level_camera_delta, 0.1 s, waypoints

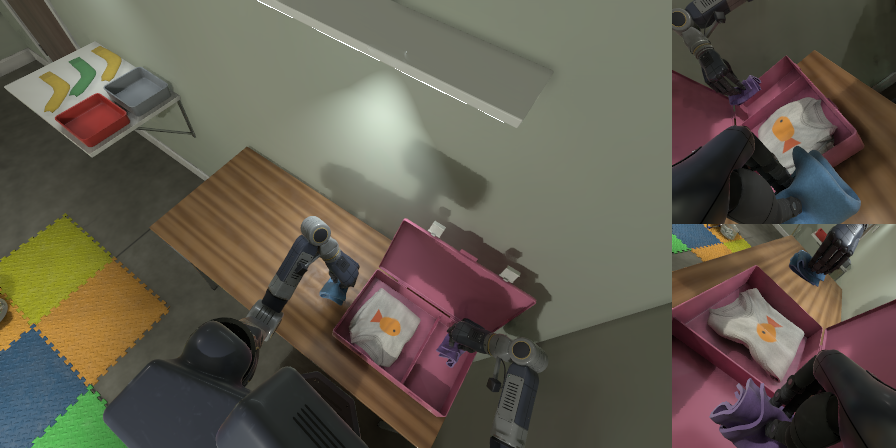R 420 1034 180, 4 100 5, -81 0 58, 8, tips 15 27 126, 23 51 126, 3 50 127, -13 47 121, -28 49 109. L 71 998 345, 0 100 0, -81 0 58, 9, tips 14 -27 125, 17 -50 125, 3 -51 127, -12 -48 122, -28 -49 109. Base. Camera 1161, 5 87 49, 100 -6 0

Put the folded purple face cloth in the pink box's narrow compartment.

R507528504503501498492t502530490i496486494m502491495r500500500l500500500 L500500500500500500491t503472491i503513495m502510495r500501500l500499500 B500499500
